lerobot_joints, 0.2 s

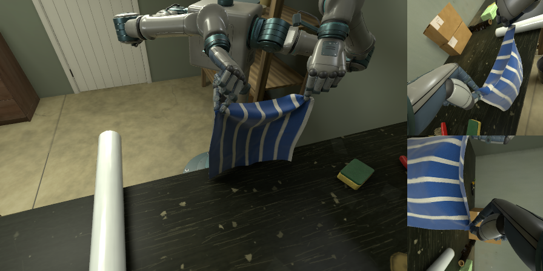R joints 98 7 100 94 -109 -74 24, 545 201 1100, 71 -7 -70, 20 97 10, 0, tips 14 47 122, 17 60 122, 6 39 79, -8 29 64, -17 31 56. L joints 133 105 85 129 -56 -117 70, 388 383 1096, -1 0 -100, -99 -15 1, 0, tips 16 -44 120, 17 -58 121, 7 -33 70, -8 -29 65, -17 -30 57. Torso joints 767. Camera 950 369 1410, -65 -34 -68, -46 89 0
{"right_j1.pos": 97.9, "right_j2.pos": 7.5, "right_j3.pos": 100.4, "right_j4.pos": 93.6, "right_j5.pos": -109.0, "right_j6.pos": -74.5, "right_j7.pos": 24.1, "right_grip.pos": 0, "right_thumb_x.pos": 14.2, "right_thumb_y.pos": 46.8, "right_thumb_z.pos": 122.1, "right_index_x.pos": 17.1, "right_index_y.pos": 60.2, "right_index_z.pos": 122.0, "right_middle_x.pos": 6.2, "right_middle_y.pos": 39.0, "right_middle_z.pos": 79.1, "right_ring_x.pos": -7.7, "right_ring_y.pos": 29.1, "right_ring_z.pos": 63.8, "right_little_x.pos": -17.2, "right_little_y.pos": 31.4, "right_little_z.pos": 56.4, "left_j1.pos": 133.3, "left_j2.pos": 105.2, "left_j3.pos": 85.3, "left_j4.pos": 129.3, "left_j5.pos": -55.7, "left_j6.pos": -116.7, "left_j7.pos": 69.6, "left_grip.pos": 0, "left_thumb_x.pos": 16.2, "left_thumb_y.pos": -43.7, "left_thumb_z.pos": 120.0, "left_index_x.pos": 16.9, "left_index_y.pos": -57.9, "left_index_z.pos": 121.3, "left_middle_x.pos": 6.9, "left_middle_y.pos": -32.6, "left_middle_z.pos": 69.8, "left_ring_x.pos": -7.7, "left_ring_y.pos": -28.6, "left_ring_z.pos": 64.6, "left_little_x.pos": -16.9, "left_little_y.pos": -30.5, "left_little_z.pos": 56.9, "t1.pos": 766.9}

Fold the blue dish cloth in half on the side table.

{"right_j1.pos": 93.8, "right_j2.pos": 3.7, "right_j3.pos": 98.1, "right_j4.pos": 86.1, "right_j5.pos": -119.9, "right_j6.pos": -62.7, "right_j7.pos": 18.5, "right_grip.pos": 0, "right_thumb_x.pos": 17.2, "right_thumb_y.pos": 60.8, "right_thumb_z.pos": 116.1, "right_index_x.pos": 18.1, "right_index_y.pos": 48.2, "right_index_z.pos": 119.0, "right_middle_x.pos": 6.2, "right_middle_y.pos": 37.0, "right_middle_z.pos": 76.2, "right_ring_x.pos": -7.9, "right_ring_y.pos": 29.4, "right_ring_z.pos": 62.7, "right_little_x.pos": -16.7, "right_little_y.pos": 31.4, "right_little_z.pos": 57.1, "left_j1.pos": 132.5, "left_j2.pos": 104.2, "left_j3.pos": 79.5, "left_j4.pos": 122.6, "left_j5.pos": -64.0, "left_j6.pos": -107.9, "left_j7.pos": 60.0, "left_grip.pos": 0, "left_thumb_x.pos": 17.0, "left_thumb_y.pos": -57.0, "left_thumb_z.pos": 113.8, "left_index_x.pos": 18.5, "left_index_y.pos": -45.6, "left_index_z.pos": 117.4, "left_middle_x.pos": 6.9, "left_middle_y.pos": -32.5, "left_middle_z.pos": 69.4, "left_ring_x.pos": -8.0, "left_ring_y.pos": -28.9, "left_ring_z.pos": 63.2, "left_little_x.pos": -16.4, "left_little_y.pos": -30.3, "left_little_z.pos": 58.4, "t1.pos": 765.1}
